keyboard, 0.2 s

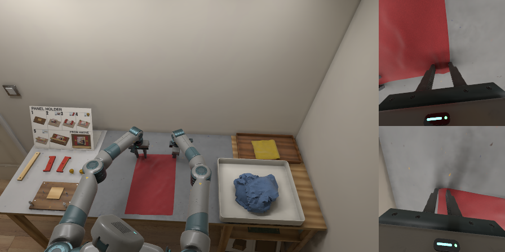R -82 1328 1065, -13 97 22, -6 21 -98, 26. L -306 1334 1053, 0 99 12, -100 0 4, 44. Base. Camera 1349, 1 70 71, 100 -2 0

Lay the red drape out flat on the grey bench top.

R> r6 w1 z10 L> a1 r8 e1 l1 x8
